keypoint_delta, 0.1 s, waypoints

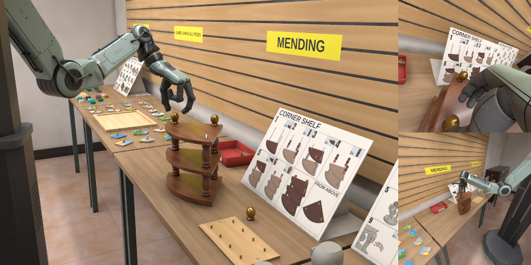R -76 299 1295, 1 100 0, 93 0 -38, 45, tips 19 23 148, 31 88 150, 8 88 150, -13 48 80. Base. Camera 576, 0 29 96, 100 0 0

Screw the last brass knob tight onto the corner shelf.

R523491476496500492500500504t500500500i500500500m500500500r500500500 B499500500
